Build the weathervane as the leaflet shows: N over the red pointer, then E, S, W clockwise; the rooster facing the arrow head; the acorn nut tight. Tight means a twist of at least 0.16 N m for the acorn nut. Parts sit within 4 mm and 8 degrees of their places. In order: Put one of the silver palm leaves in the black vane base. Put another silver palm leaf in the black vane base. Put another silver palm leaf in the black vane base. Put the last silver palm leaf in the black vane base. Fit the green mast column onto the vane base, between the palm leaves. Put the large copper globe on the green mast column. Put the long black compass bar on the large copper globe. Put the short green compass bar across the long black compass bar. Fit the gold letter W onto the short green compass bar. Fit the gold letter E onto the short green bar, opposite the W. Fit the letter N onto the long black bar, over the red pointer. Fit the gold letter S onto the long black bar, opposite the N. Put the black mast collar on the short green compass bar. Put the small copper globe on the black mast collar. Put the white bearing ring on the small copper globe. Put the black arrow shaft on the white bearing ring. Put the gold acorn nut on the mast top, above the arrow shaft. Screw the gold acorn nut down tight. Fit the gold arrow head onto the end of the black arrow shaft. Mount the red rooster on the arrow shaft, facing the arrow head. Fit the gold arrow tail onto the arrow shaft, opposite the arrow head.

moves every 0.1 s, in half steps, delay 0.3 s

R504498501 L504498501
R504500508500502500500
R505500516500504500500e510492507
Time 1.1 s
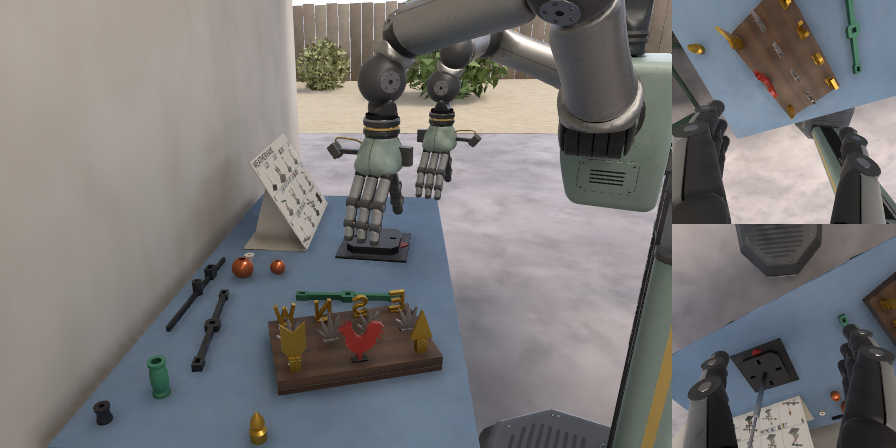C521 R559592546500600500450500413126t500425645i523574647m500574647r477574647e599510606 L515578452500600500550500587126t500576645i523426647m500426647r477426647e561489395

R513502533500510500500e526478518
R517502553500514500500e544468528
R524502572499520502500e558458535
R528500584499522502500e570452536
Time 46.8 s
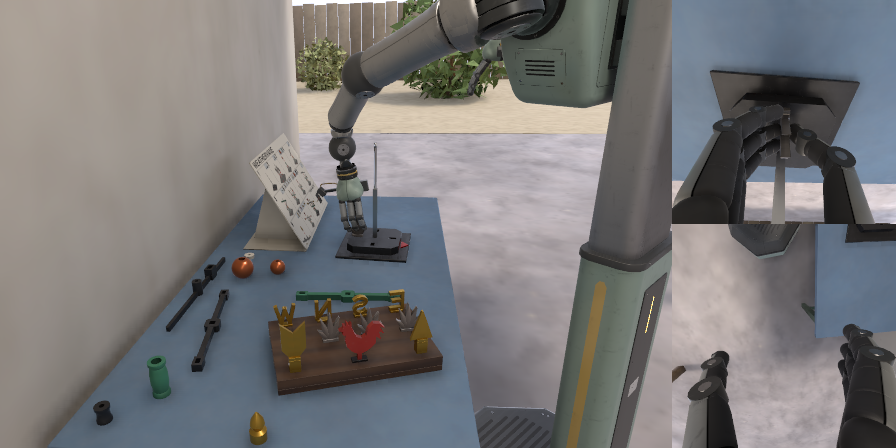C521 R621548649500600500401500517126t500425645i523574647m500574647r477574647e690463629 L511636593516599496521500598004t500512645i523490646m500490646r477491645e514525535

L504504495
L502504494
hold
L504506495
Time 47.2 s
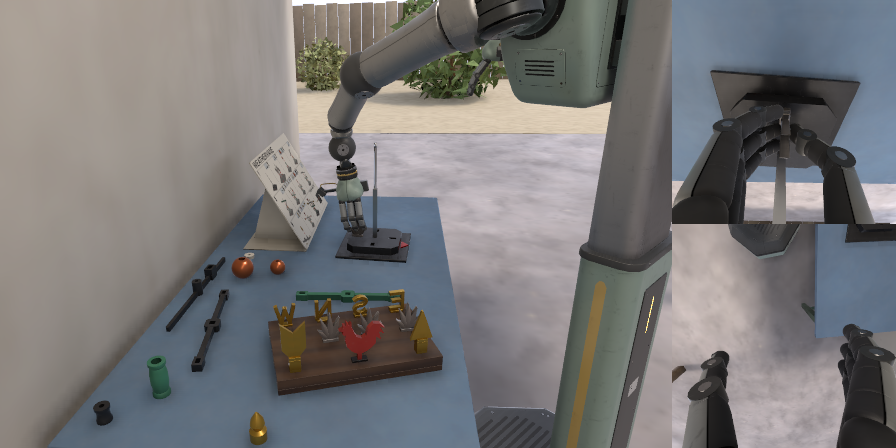C521 R621548649500600500401500516126t500425645i523574647m500574647r477574647e690463629 L511636593516599497521500598004t500512645i523490646m500490646r477491645e513525534

L502504492
L503502490
hold
hold
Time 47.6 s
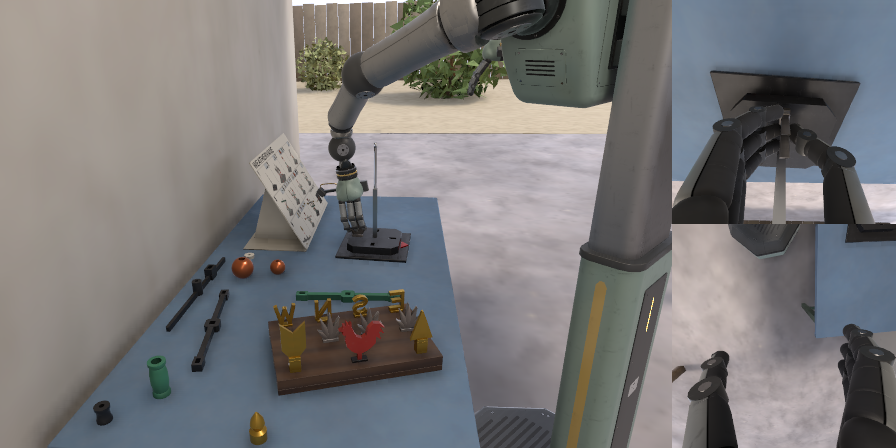C521 R621548649500600500401500516126t500425645i523574647m500574647r477574647e690463629 L511636593517599497521500598004t500512645i523490646m500490646r477491645e513525534

L502504494
hold
L502506492
L501504490
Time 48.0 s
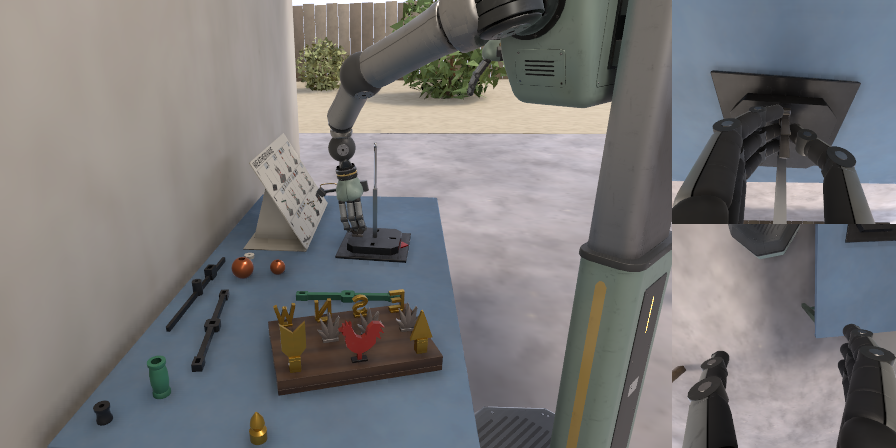C521 R621548649500600500401500516126t500425645i523574647m500574647r477574647e690463629 L511636593517599497521500598004t500512645i523490646m500490646r477491645e513525534

L501502490
L500502492t500479489r500511496
L500504494
hold
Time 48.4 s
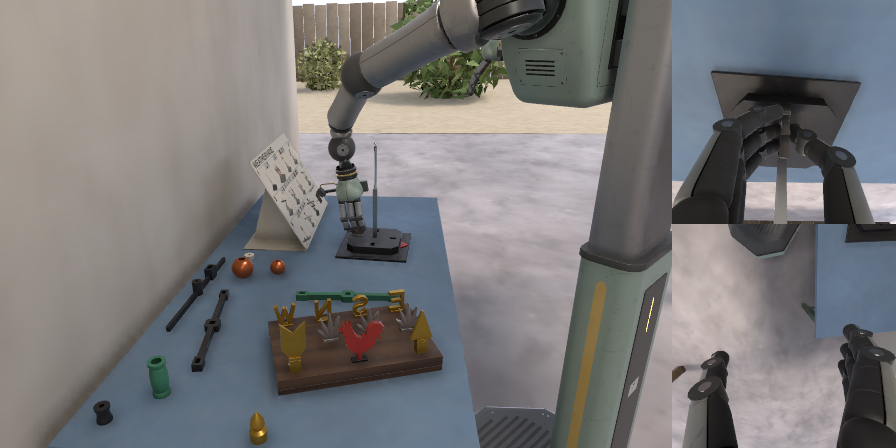C521 R621548649500600500401500517126t500425645i523574647m500574647r477574647e690463629 L511636593517599497521500598004t500512645i523490646m500490646r477491645e513525534

L500506494
L500506492
L499502489
L498502493
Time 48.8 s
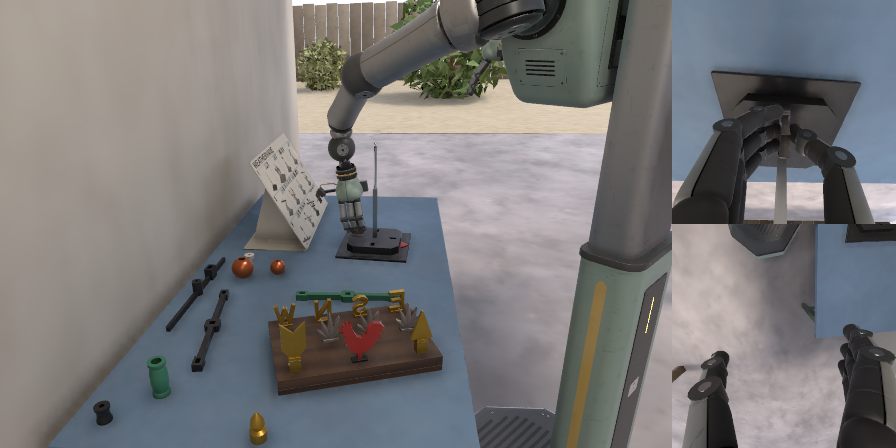C521 R621548649500600500401500516126t500425645i523574647m500574647r477574647e690463629 L511637593517599497521500598004t500512644i523490646m500490646r477491646e513525535

hold
L498504493
hold
L498506493
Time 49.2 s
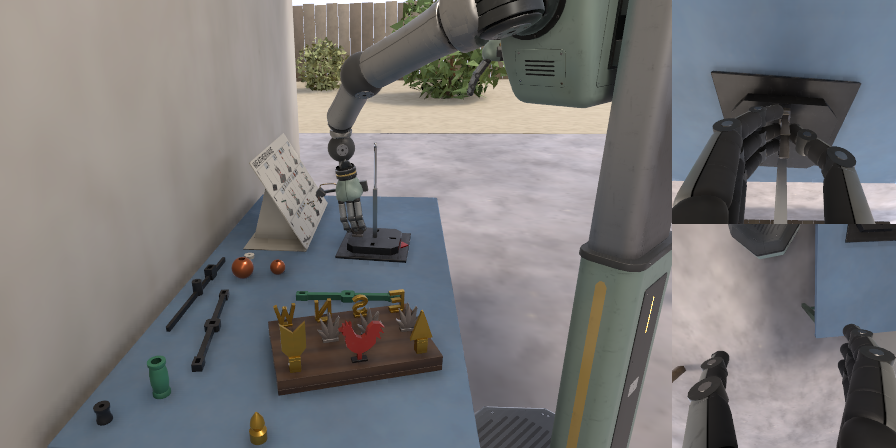C521 R621548649500600500401500516126t500425645i523574647m500574647r477574647e690463629 L511636593517598496521500598004t500512644i523490646m500490646r477491646e513525534

L498504493
L497502491
L496502492
hold
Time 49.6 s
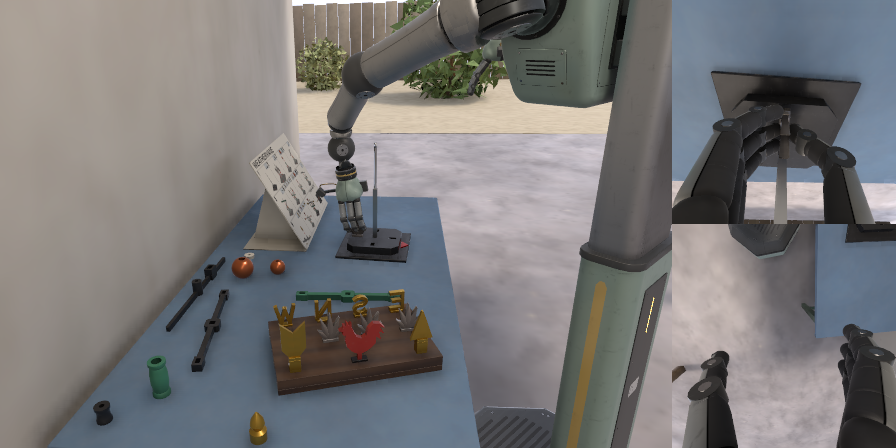C521 R621548649500600500401500516126t500425645i523574647m500574647r477574647e690463629 L511636593517598497521500598004t500512644i523490646m500490646r477491646e513525535

L498504493
hold
L498506493
L496504492
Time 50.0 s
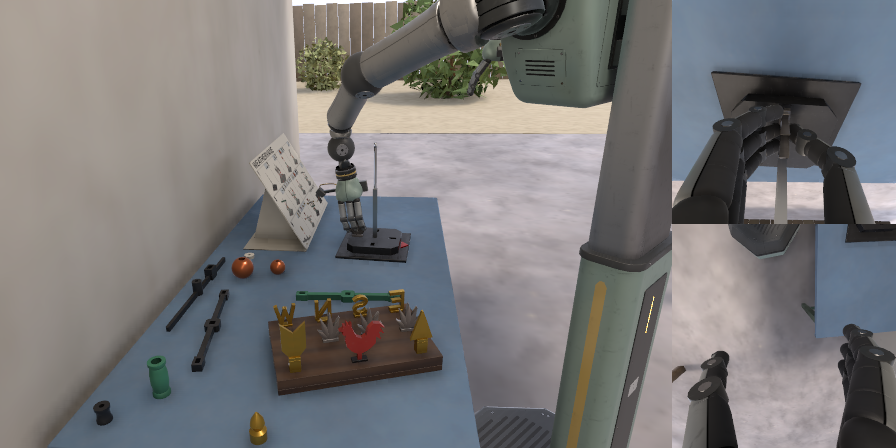C521 R621548649500600500401500516126t500425645i523574647m500574647r477574647e690463629 L511637593517598497521500598004t500512644i523490646m500490646r477491646e513525534

L494502492
L496502492
hold
hold
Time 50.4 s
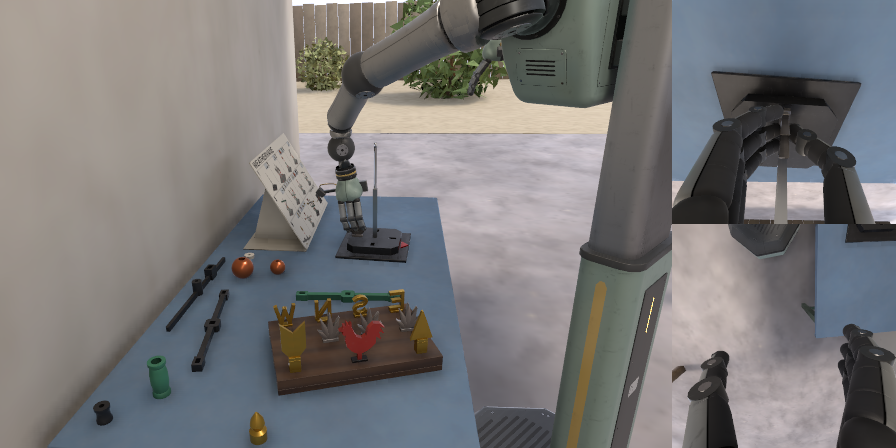C521 R621548649500600500401500517126t500425645i523574647m500574647r477574647e690463629 L510636593517598497521500598004t500512644i523490646m500490646r477491646e513525535

L498506493
L498512493
L498516493
L496518492
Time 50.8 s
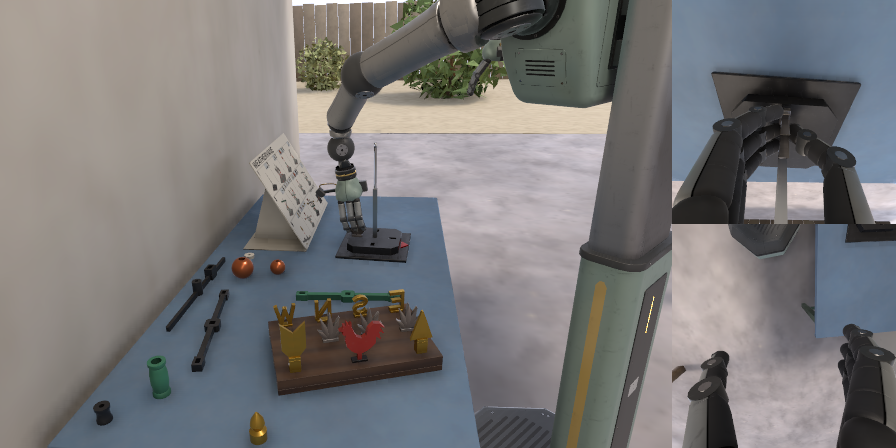C521 R621548649500600500401500516126t500425645i523574647m500574647r477574647e690463629 L510637593517598497521500598004t500512644i523490646m500490646r477491646e513525535

L497520491t500478488m500512495
L497520491
L499520491
hold
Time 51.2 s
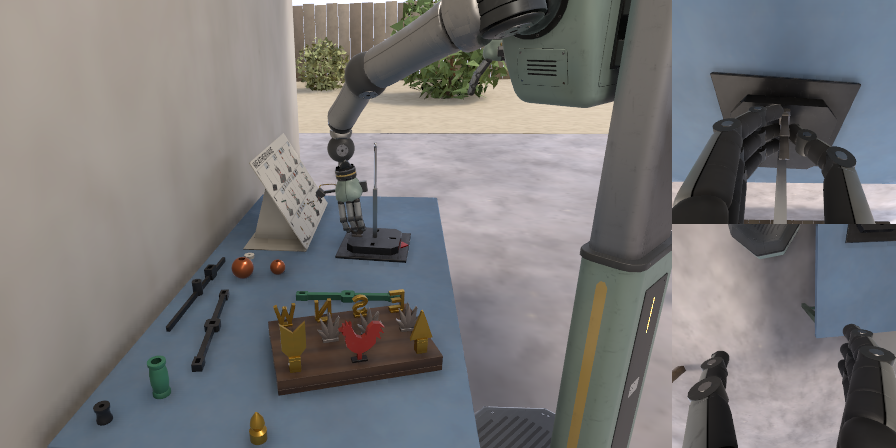C521 R622548649500600500401500517126t500425645i523574647m500574647r477574647e690463629 L510637593517598497521500598004t500511644i523490646m500490646r477491646e515526536

L499518489i500509496
L499518489
L499518489
L499520489
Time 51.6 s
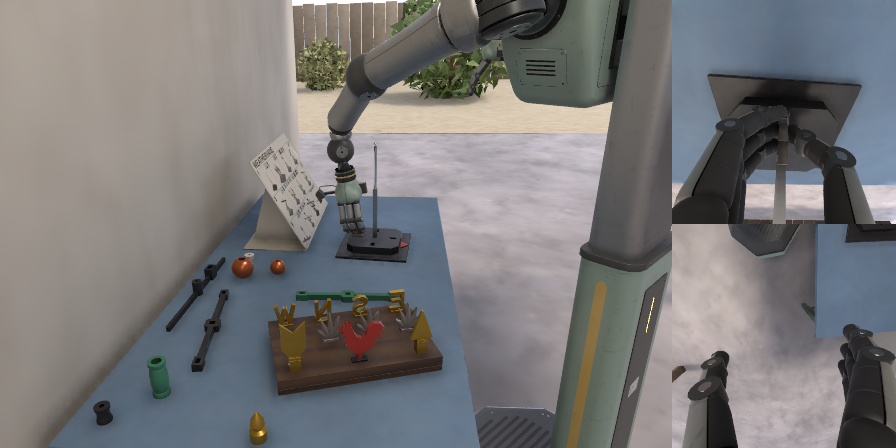C521 R621548649500600500401500516126t500425645i523574647m500574647r477574647e690463629 L510638593517598497522499598004t500510643i523494644m500489646r477490646e516526536

L499520489
L499520489
hold
hold
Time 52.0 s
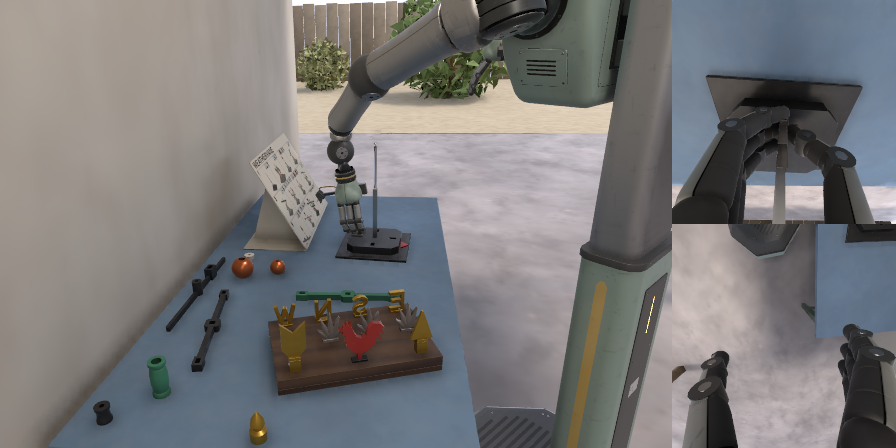C521 R621548649500600500401500517126t500425645i523574647m500574647r477574647e690463629 L510639594517598497522500598004t500510643i523498643m500488646r477490646e517527537

L500516487
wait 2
L500512487
L500506485
L500502487
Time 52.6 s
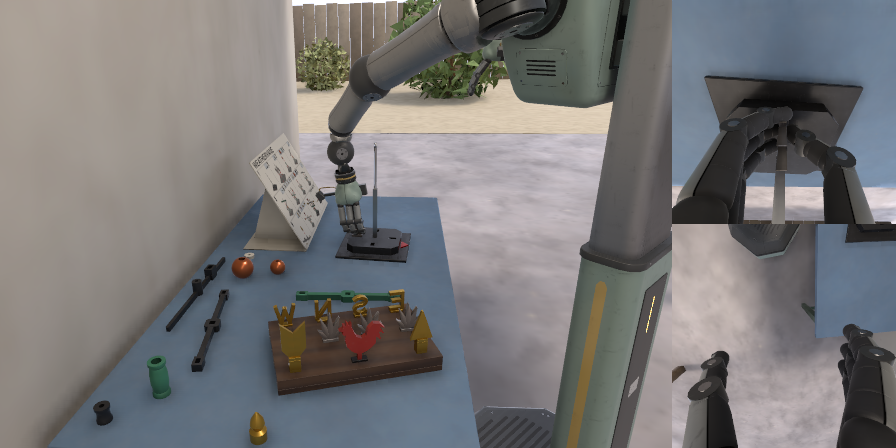C521 R621548649500600500401500516126t500425645i523574647m500574647r477574647e690463629 L510639594517598497522500598004t500510643i523500642m500488646r477489646e517527537

L500500487
L500498487
L499496489
hold
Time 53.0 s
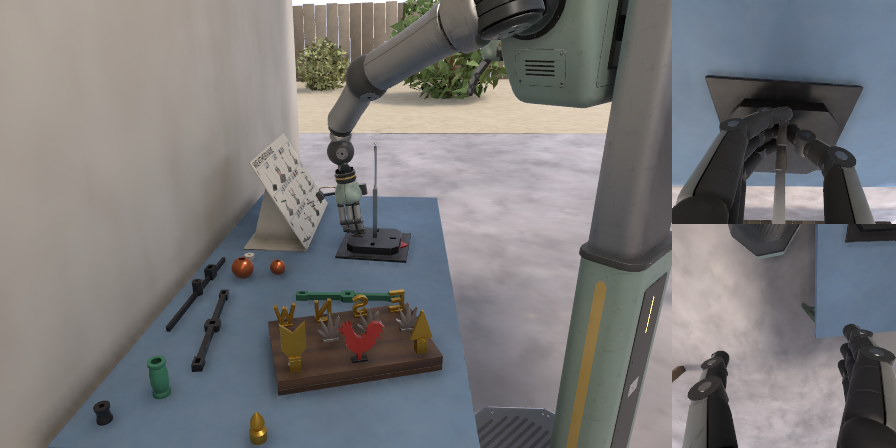C521 R621548649500600500401500516126t500425645i523574647m500574647r477574647e690463629 L510639594517598497522500598004t500510643i523499642m500488646r477489646e516527536

L499496489
hold
hold
hold
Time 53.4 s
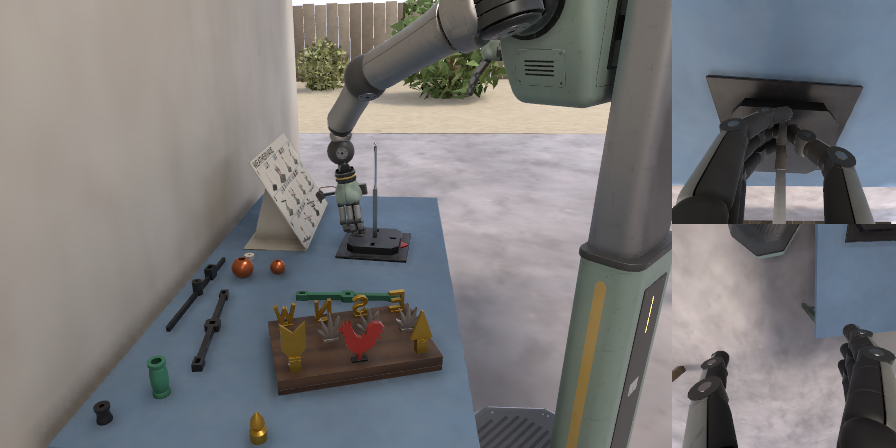C521 R621548649500600500401500516126t500425645i523574647m500574647r477574647e690463629 L510639593517599497522500598004t500510643i523499642m500488646r477489647e515526535

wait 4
L499496491
L498494493
hold
hold
L498492493
hold
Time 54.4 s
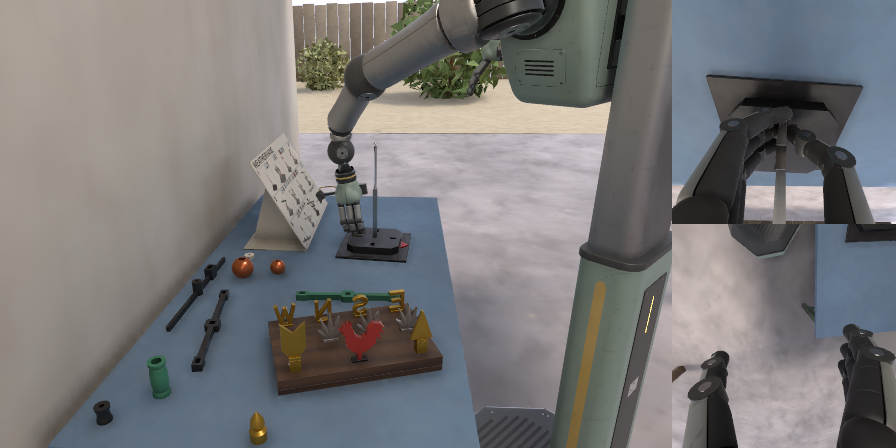C521 R621548649500600500401500516126t500425645i523574647m500574647r477574647e690463629 L510639593517599496522500598004t500510643i523499642m500488646r477489647e515526536

hold
hold
hold
hold
Lt500481490i500501500r500514494
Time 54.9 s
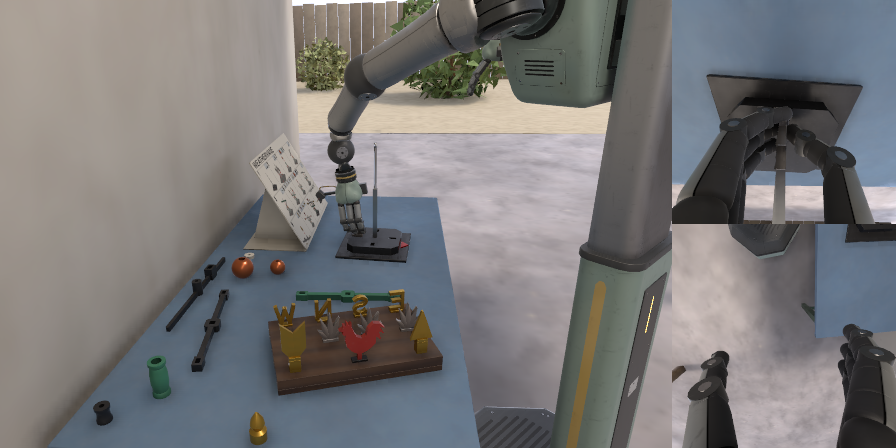C521 R621548649500600500401500516126t500425645i523574647m500574647r477574647e690463629 L510638594517599496522500598004t500510643i523499643m500488646r477489647e515526536

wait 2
Lt500485493i500499500m500512496r500511495
Lt500488495i500498501m500510497r500509496
L499494496t500490496i500497501m500508497r500508497
L499494496t500491496r500507497
Lt500492497i500498501m500507498r500506498
Lt500493497m500506498r500505498
L499494496
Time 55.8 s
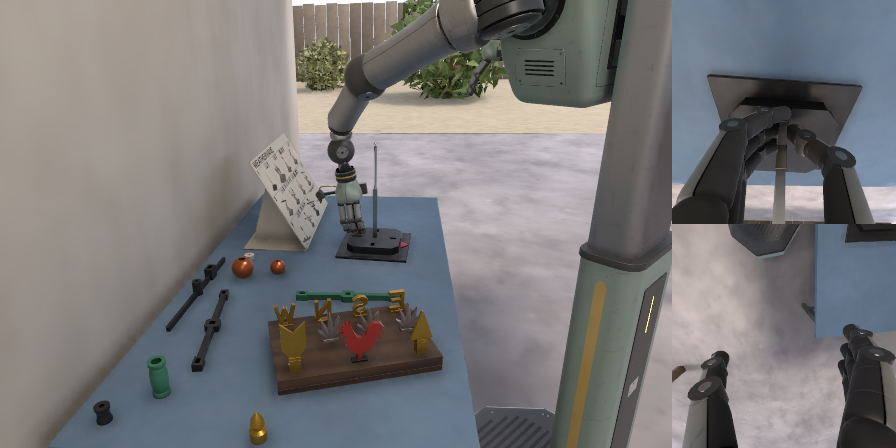C521 R621548649500600500401500516126t500425645i523574647m500574647r477574647e690463629 L510638594517599496521500598005t500511644i523497644m500488647r477489647e515526536

Lt500493498
Lt500494498m500505498r500504498
hold
hold
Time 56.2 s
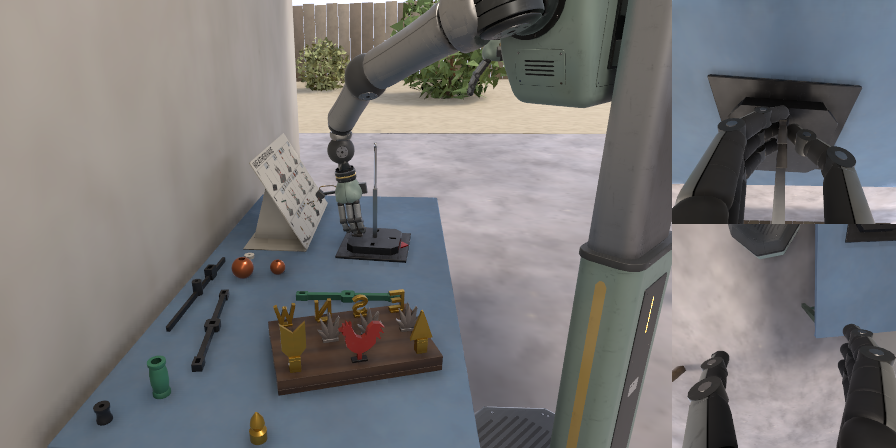C521 R621548649500600500401500516126t500425645i523574647m500574647r477574647e690463629 L510638594517599496521500598006t500511644i523496644m500488647r477489647e515526536

hold
hold
hold
Lr500503499
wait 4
L500494494
hold
hold
Li500501499
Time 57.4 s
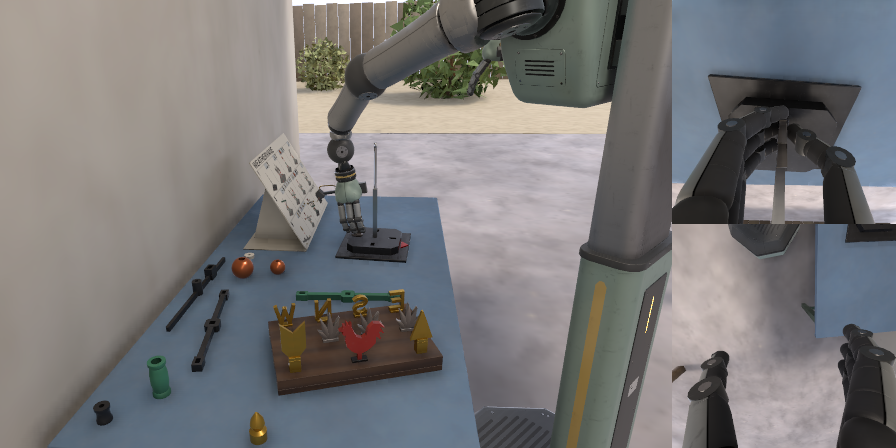C521 R621548649500600500401500516126t500425645i523574647m500574647r477574647e690463629 L510638594517599496521500598006t500511644i523496644m500488647r477489647e515526536

hold
hold
hold
hold
L502494494
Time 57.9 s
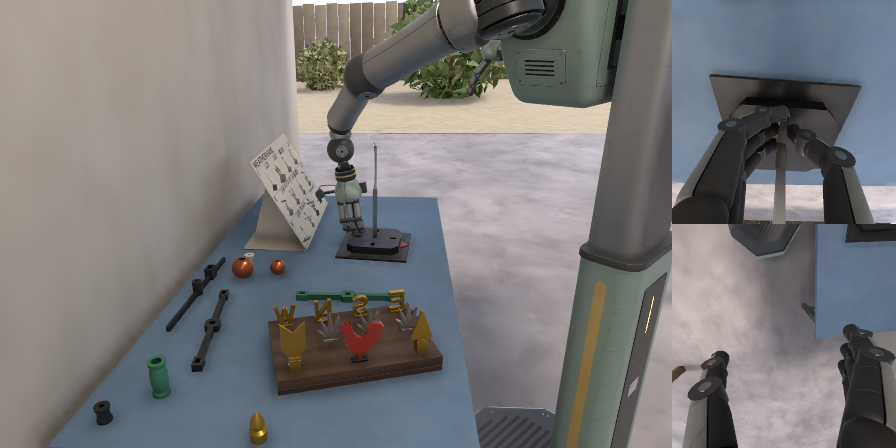C521 R621548649500600500401500516126t500425645i523574647m500574647r477574647e690463629 L510638593517599496521500598006t500511644i523496644m500488647r477489647e515526536

hold
L500494494
hold
hold
L501496496
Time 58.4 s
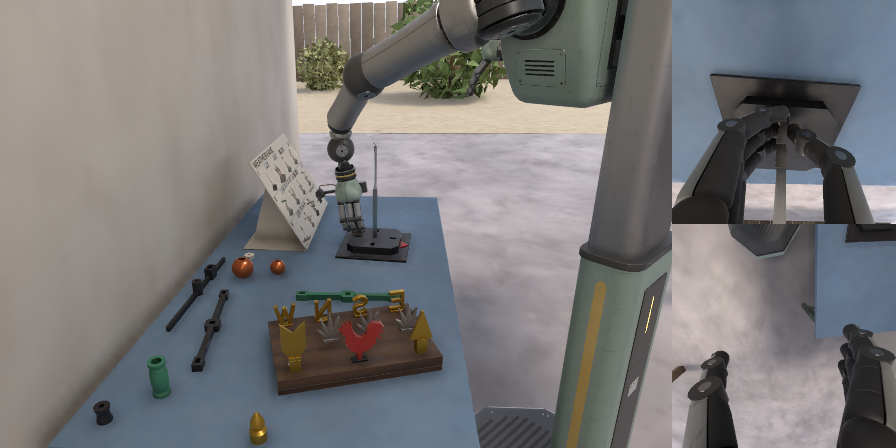C521 R621548649500600500401500516126t500425645i523574647m500574647r477574647e690463629 L510637593517599496521500598006t500511644i523496644m500488647r477488647e514526535

hold
hold
hold
hold
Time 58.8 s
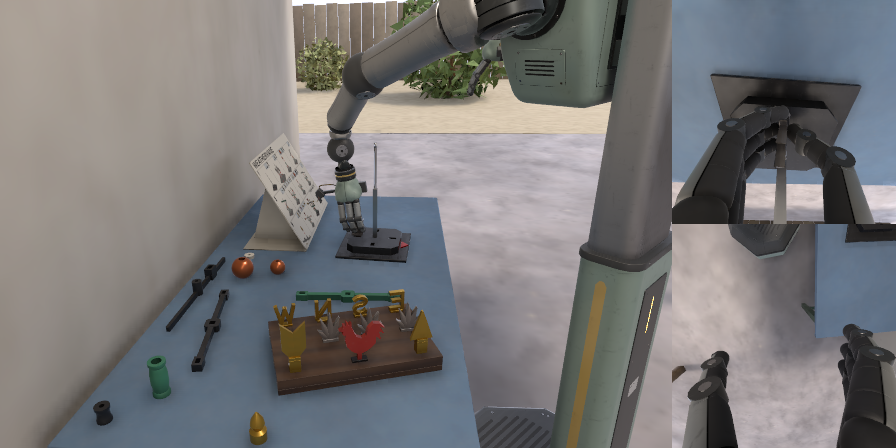C521 R621548649500600500401500516126t500425645i523574647m500574647r477574647e690463629 L510637593517599496521500598006t500511644i523496644m500488647r477488647e514525535

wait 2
L501498496
L501500496
L502502494
L502502494
L500502494
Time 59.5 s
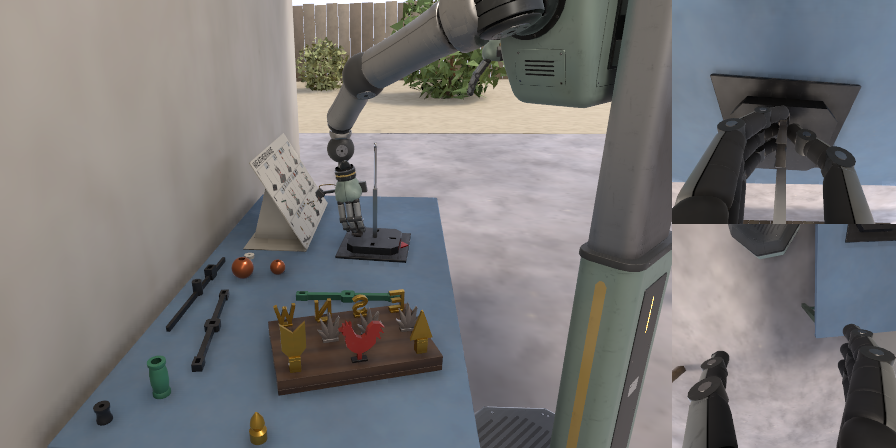C521 R621548649500600500401500516126t500425645i523574647m500574647r477574647e690463629 L510637593517599496521500598006t500511644i523496644m500488647r477488647e514526535

L499502496
L499502496i500501499m500504498r500502499
hold
hold
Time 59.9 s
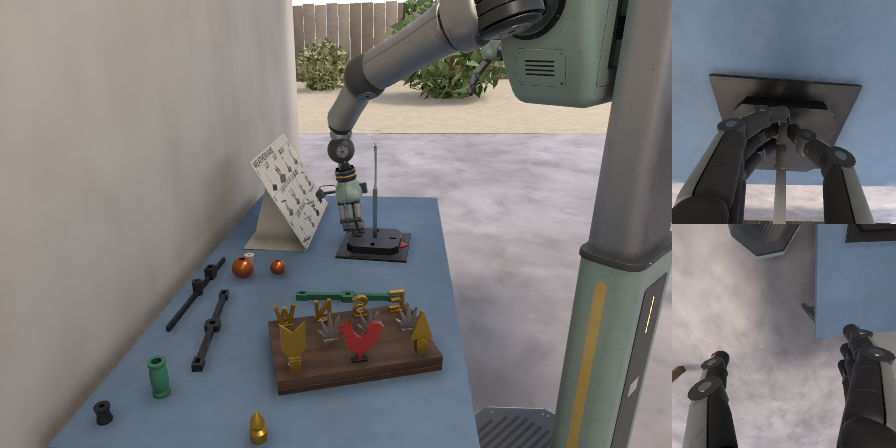C521 R621548649500600500401500516126t500425645i523574647m500574647r477574647e690463629 L510638593517599496521500598006t500511644i523496644m500488647r477488647e515526536

hold
hold
hold
hold
Lt500497499m500502500r500502500
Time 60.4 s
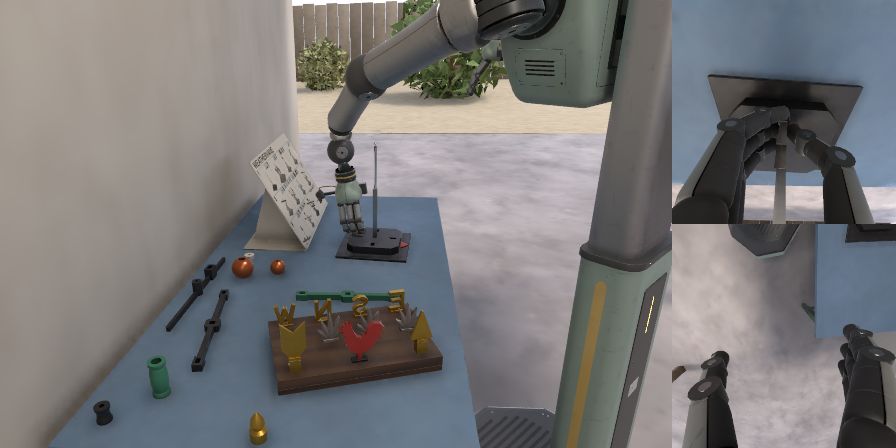C521 R621548649500600500401500516126t500425645i523574647m500574647r477574647e690463629 L510638593517599496521500598006t500511644i523496643m500488647r477488647e515526536

Lt500499500i500501500m500501500r500501500
Lt500501500i500499500m500499500r500499500
hold
Lt500501500i500498500m500499500r500498500
Lt500501500i500498500m500498500
Lt500505500i500494501m500495500r500495500
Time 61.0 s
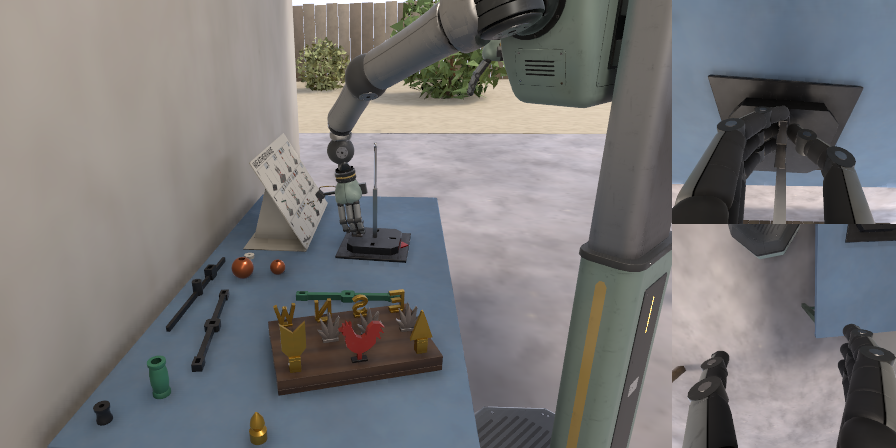C521 R621548649500600500401500516126t500425645i523574647m500574647r477574647e690463629 L510638593517599496521500598008t500512645i523496643m500487647r477487647e515526536

Lt500510500i500488502m500492500r500493500
Li500487502m500494499
Lt500506500i500490502
Li500494501r500498499
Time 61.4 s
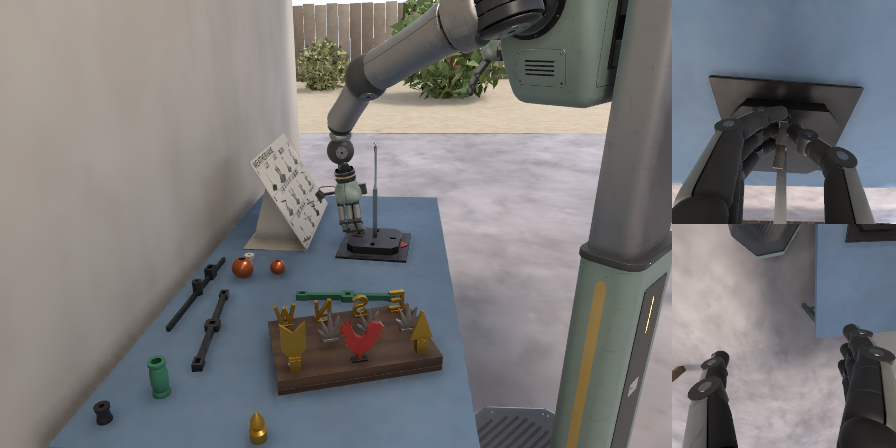C521 R621548649500600500401500516126t500425645i523574647m500574647r477574647e690463629 L510639593517599496521500598014t500515645i523492644m500484647r477484647e515526536

L501498496i500497501
hold
hold
L499488496i500499500
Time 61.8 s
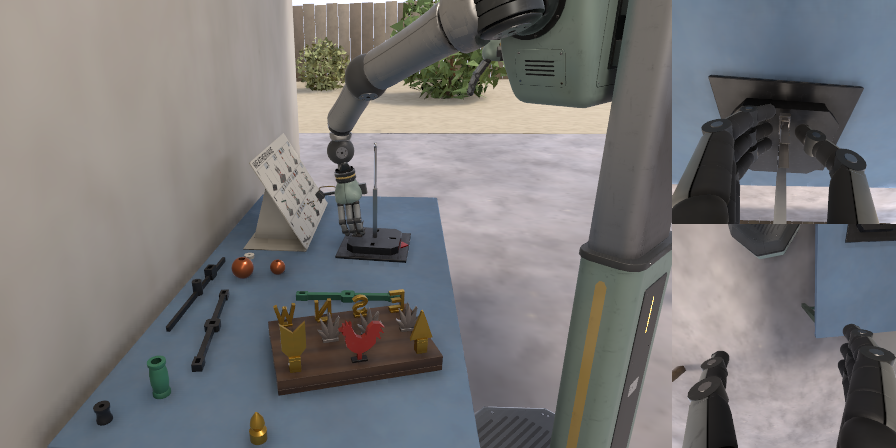C521 R621548649500600500401500516126t500425645i523574647m500574647r477574647e690463629 L510639593517599496521500598026t500523645i523480646m500479646r477479646e515526536

L497476497t500501500m500499500
L492458498i500499500
L489442495i500499500r500499500
L484430485t500501500i500499500
L484428472500498500500
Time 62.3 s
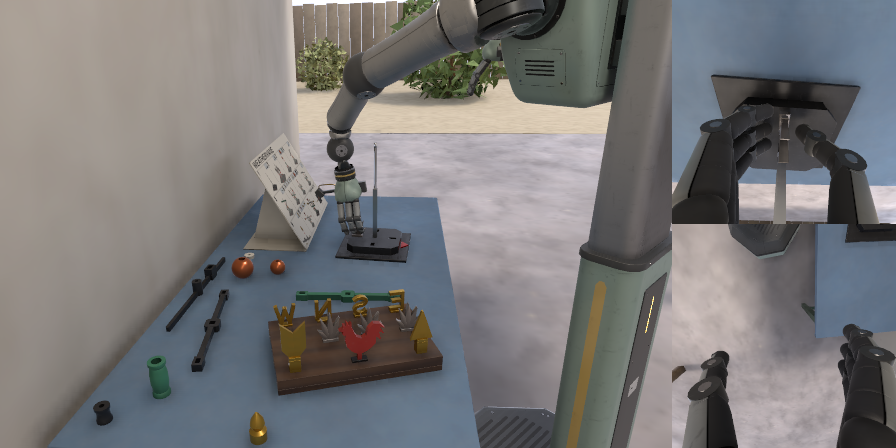C521 R621548649500600500401500517126t500425645i523574647m500574647r477574647e690463629 L509635593517599496521500598027t500523645i523479646m500478646r477479646e512523534

L482442448500496500500
L485458428501494498500
L486468416499494497500
L486474418499494497500
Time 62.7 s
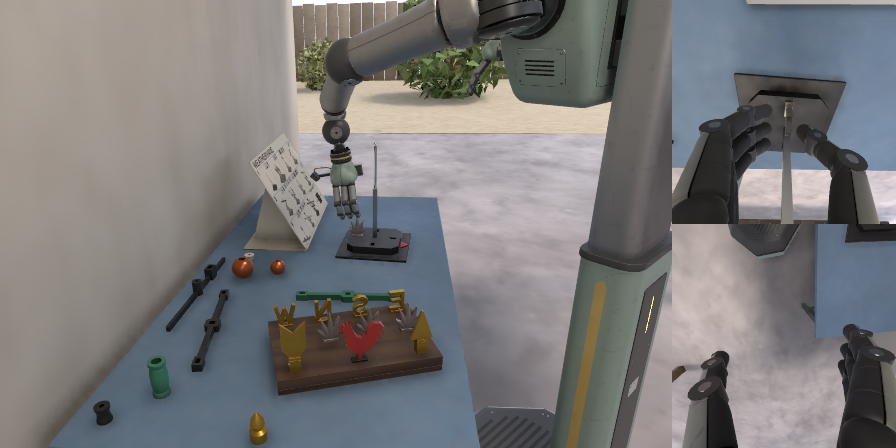C521 R621548649500600500401500516126t500425645i523574647m500574647r477574647e690463629 L506621590516599497520500598028t500524645i523478646m500478646r477478646e500515524

L486480416500492500500
L490484417500492500500
L493486414500494500500
L493488414501494498500
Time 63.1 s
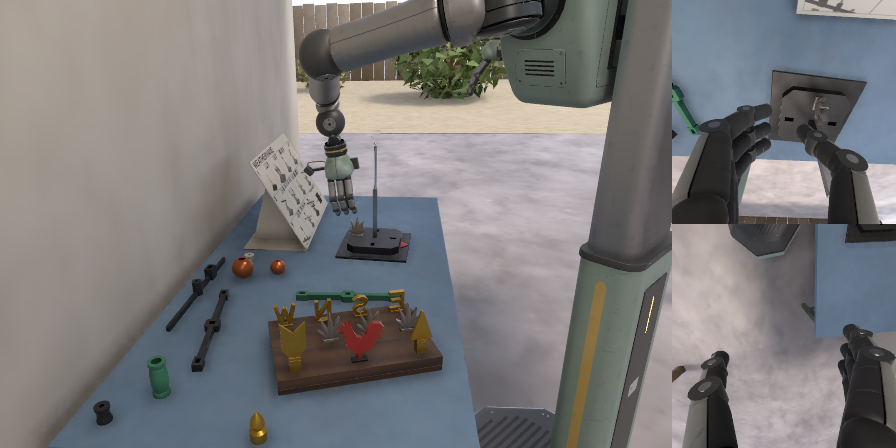C521 R621548649500600500401500516126t500425645i523574647m500574647r477574647e690463629 L502614572517599498515500599028t500524645i523478646m500478646r477478646e489512505

L492492412499492497500
L491496414498492499500
L491500415500494500500
L489500415501494498500
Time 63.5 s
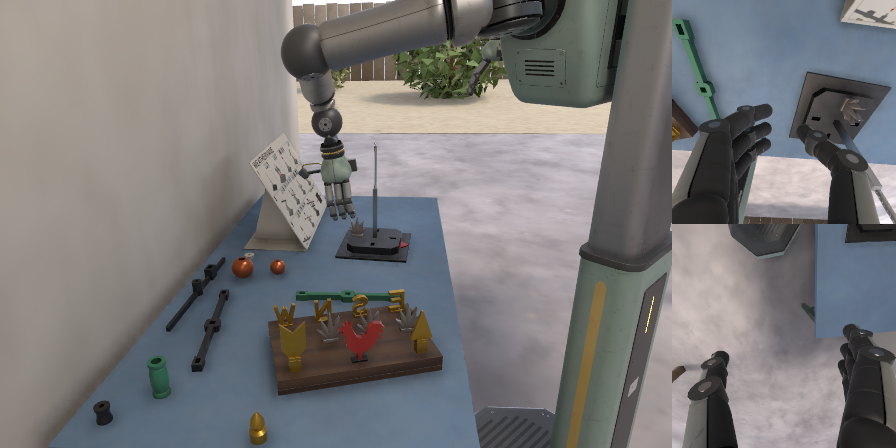C521 R621548649500600500401500516126t500425645i523574647m500574647r477574647e690463629 L501612554517599499510499600029t500524645i523478646m500478646r477478646e484510486

L489500413500492500500
L491500414500492500500
L492502412500492500500
L492504412498492499500
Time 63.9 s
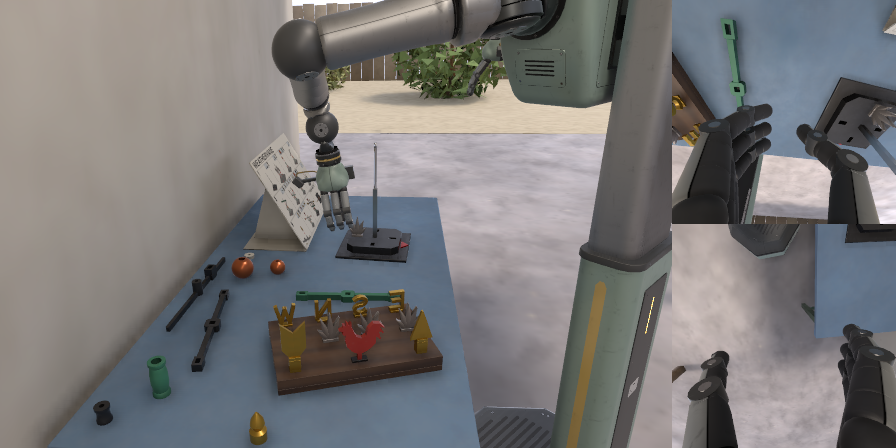C521 R621548649500600500401500516126t500425645i523574647m500574647r477574647e690463629 L498612535517599500504500600029t500524645i523478646m500478646r477478646e484508467

L493502414498494499500
L491500415500494500500
L491500414500492500500
L493500414500492500500
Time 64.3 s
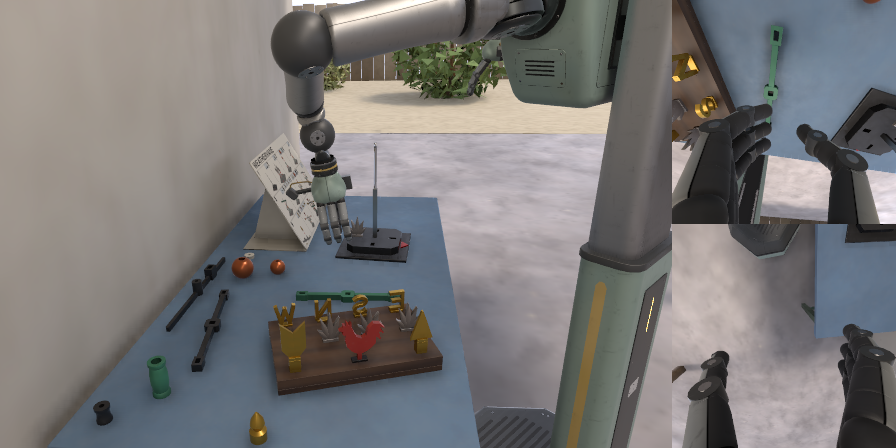C521 R621548649500600500401500517126t500425645i523574647m500574647r477574647e690463629 L496613516517599500498500600029t500524645i523478646m500478646r477478646e487505450

L494500412500492500500
L495500415501492498500
L497500415501492498500
L497502415500492500500
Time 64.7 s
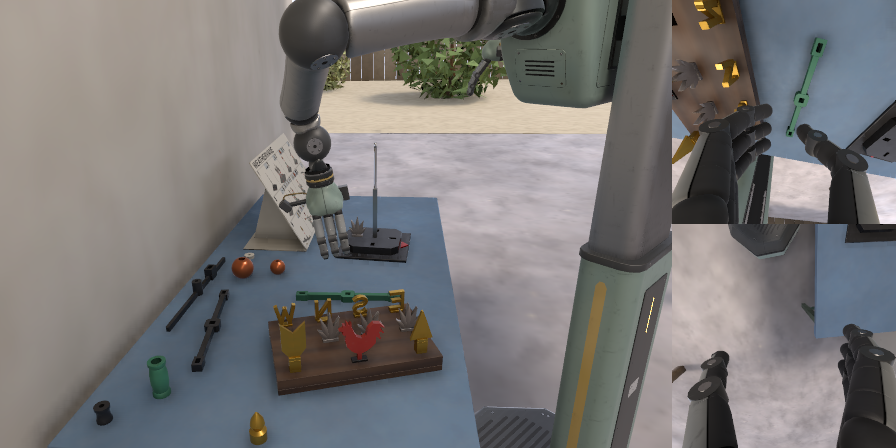C521 R621548649500600500401500516126t500425645i523574647m500574647r477574647e690463629 L494613498517599501492500600029t500524645i523478646m500478646r477478646e493500434

L495502415499492502500
L493502414500494500500
L493508416500494500500
L491518420500492500500
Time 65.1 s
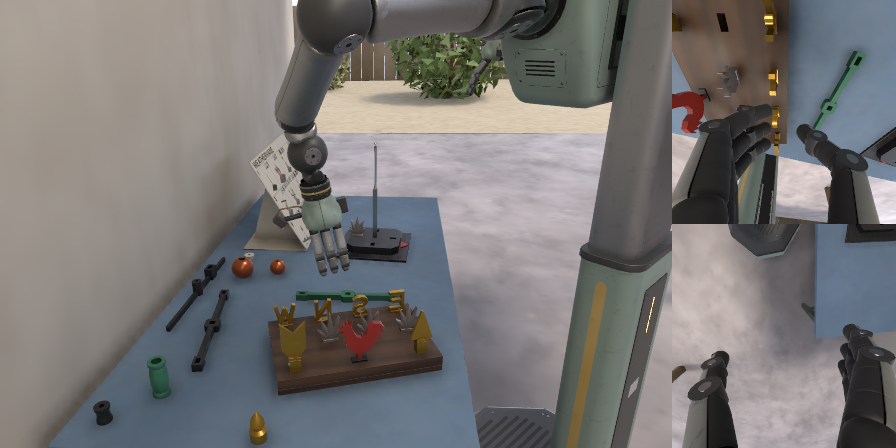C521 R621548649500600500401500516126t500425645i523574647m500574647r477574647e690463629 L493613479517598502486500599029t500524645i523478646m500478646r477478646e501494422

L494540439
L497564457500496500500
L500570481
L499562496499500502500
